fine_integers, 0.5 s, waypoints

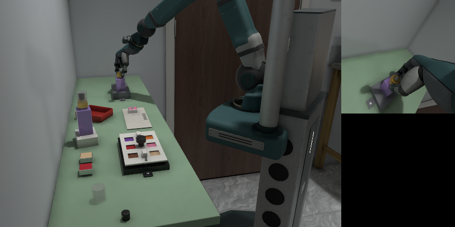R 633 58 905, 6 24 -97, 97 -26 0, 12, tips 15 28 124, 16 65 125, 7 45 62. Camera -290 989 1218, 54 -76 -36, -82 -57 0
63268,5765,90513,-23608,-18137,-2943,1206,1486,2792,12383,1634,6485,12474,675,4511,6240

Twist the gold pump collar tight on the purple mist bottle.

63269,5766,90113,-24432,-12607,-7953,0,2003,5012,11674,1859,4565,11797,676,4463,6270
